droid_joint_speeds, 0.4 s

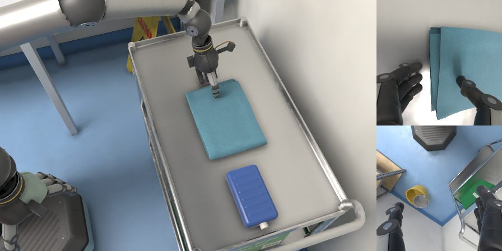R joints 139 3 -113 90 -71 49 85, 485 31 1114, 0 0 -100, 0 100 0, 126, tips 0 -75 145, 23 74 147, 0 74 147, -23 74 147. L joints 114 28 131 62 55 26 -51, 579 639 883, 26 -5 -96, 66 -72 22, 61, tips 0 40 145, 23 -38 146, 0 -38 146, -23 -38 146. Torso joints 670. Camera 844 -20 1812, -24 45 -86, 89 46 -1

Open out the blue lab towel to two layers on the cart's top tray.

[0.00, 0.00, 0.00, 0.00, 0.00, 0.00, 0.00, 0.00, 0.000, 0.000, 0.000, 0.000, 0.000, 0.000, 0.000, 0.000, 0.000, 0.000, 0.000, 0.000, 0.01, -0.01, -0.01, 0.03, 0.00, -0.01, -0.01, 0.52, 0.000, 0.000, 0.000, 0.000, 0.000, 0.000, 0.000, 0.000, 0.000, 0.000, 0.000, 0.000, 0.000]
